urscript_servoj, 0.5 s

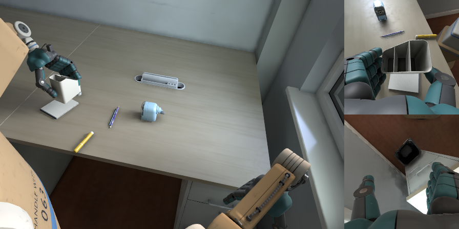R joints 52 14 55 15 -104 -83, 661 -241 839, 0 0 -100, 0 100 0, 156, tips 0 -96 181, 43 93 184, 14 93 184, -14 93 184, -43 93 184. L joints -20 83 62 138 -77 -17, 329 649 889, 36 -57 -74, -84 -54 0, 101, tips 0 64 180, 43 -63 183, 14 -63 183, -14 -63 183, -43 -63 183. Torso joints 505. Camera 132 -358 1616, 48 56 -67, 82 -57 11
servoj([0.9000, 0.2364, 0.9629, 0.2684, -1.8166, -1.4472]) # right
rq_move(0) # right
set_thumb([0.000, -0.096, 0.181]) # right
set_index([0.043, 0.093, 0.184]) # right
set_middle([0.014, 0.093, 0.184]) # right
set_ring([-0.014, 0.093, 0.184]) # right
set_little([-0.043, 0.093, 0.184]) # right
servoj([-0.3503, 1.4428, 1.0902, 2.4148, -1.3373, -0.2953]) # left
rq_move(91) # left
set_thumb([0.000, 0.064, 0.180]) # left
set_index([0.043, -0.063, 0.183]) # left
set_middle([0.014, -0.063, 0.183]) # left
set_ring([-0.014, -0.063, 0.183]) # left
set_little([-0.043, -0.063, 0.183]) # left
set_torso([0.505])

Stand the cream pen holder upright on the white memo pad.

servoj([0.9003, 0.2370, 0.9616, 0.2686, -1.8159, -1.4478]) # right
servoj([-0.1465, 1.3277, 0.7669, 2.1953, -1.5956, -0.4622]) # left
rq_move(115) # left
set_thumb([0.000, 0.043, 0.179]) # left
set_index([0.043, -0.053, 0.184]) # left
set_middle([0.014, -0.052, 0.184]) # left
set_ring([-0.014, -0.052, 0.184]) # left
set_little([-0.043, -0.053, 0.184]) # left
